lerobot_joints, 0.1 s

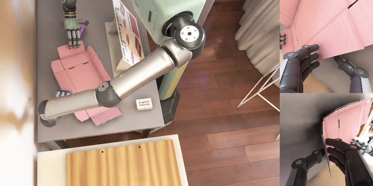R joints 36 78 -78 115 -21 9 25, 414 -219 59, 27 69 -67, -8 71 70, 0, tips 0 -7 142, 23 6 144, 0 8 145, -23 9 146. L joints 76 10 -117 40 -56 56 5, 564 49 38, -38 -57 -73, 41 60 -69, 34, tips 0 26 145, 23 -25 147, 0 -25 147, -23 -23 146. Torso joints 815. Base. Camera 534 605 1285, -24 -31 -92, -89 45 8
{"right_j1.pos": 36.5, "right_j2.pos": 77.8, "right_j3.pos": -78.1, "right_j4.pos": 115.1, "right_j5.pos": -20.6, "right_j6.pos": 8.7, "right_j7.pos": 24.7, "right_grip.pos": 0, "right_thumb_x.pos": 0.0, "right_thumb_y.pos": -7.0, "right_thumb_z.pos": 141.6, "right_index_x.pos": 23.0, "right_index_y.pos": 5.9, "right_index_z.pos": 143.6, "right_middle_x.pos": 0.0, "right_middle_y.pos": 7.7, "right_middle_z.pos": 144.9, "right_ring_x.pos": -23.0, "right_ring_y.pos": 9.4, "right_ring_z.pos": 145.8, "left_j1.pos": 76.5, "left_j2.pos": 9.9, "left_j3.pos": -117.4, "left_j4.pos": 40.0, "left_j5.pos": -56.2, "left_j6.pos": 56.0, "left_j7.pos": 4.6, "left_grip.pos": 27, "left_thumb_x.pos": 0.0, "left_thumb_y.pos": 26.5, "left_thumb_z.pos": 145.3, "left_index_x.pos": 23.0, "left_index_y.pos": -25.3, "left_index_z.pos": 147.0, "left_middle_x.pos": 0.0, "left_middle_y.pos": -25.3, "left_middle_z.pos": 146.9, "left_ring_x.pos": -23.0, "left_ring_y.pos": -22.9, "left_ring_z.pos": 146.5, "t1.pos": 815.0, "forward.pos": 0.0, "left.pos": 0.0, "turn_left.pos": 0.0}

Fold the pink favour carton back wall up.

{"right_j1.pos": 36.4, "right_j2.pos": 77.5, "right_j3.pos": -78.0, "right_j4.pos": 115.0, "right_j5.pos": -20.5, "right_j6.pos": 8.3, "right_j7.pos": 25.3, "right_grip.pos": 0, "right_thumb_x.pos": 0.0, "right_thumb_y.pos": 15.1, "right_thumb_z.pos": 128.1, "right_index_x.pos": 23.0, "right_index_y.pos": -4.9, "right_index_z.pos": 139.5, "right_middle_x.pos": 0.0, "right_middle_y.pos": -4.6, "right_middle_z.pos": 139.5, "right_ring_x.pos": -23.0, "right_ring_y.pos": -5.7, "right_ring_z.pos": 138.1, "left_j1.pos": 76.4, "left_j2.pos": 9.3, "left_j3.pos": -118.5, "left_j4.pos": 38.9, "left_j5.pos": -55.9, "left_j6.pos": 57.3, "left_j7.pos": 4.5, "left_grip.pos": 20, "left_thumb_x.pos": 0.0, "left_thumb_y.pos": 21.4, "left_thumb_z.pos": 144.3, "left_index_x.pos": 23.0, "left_index_y.pos": -21.2, "left_index_z.pos": 147.0, "left_middle_x.pos": 0.0, "left_middle_y.pos": -21.3, "left_middle_z.pos": 146.4, "left_ring_x.pos": -23.0, "left_ring_y.pos": -20.9, "left_ring_z.pos": 146.4, "t1.pos": 815.0, "forward.pos": 0.0, "left.pos": 0.0, "turn_left.pos": 0.0}
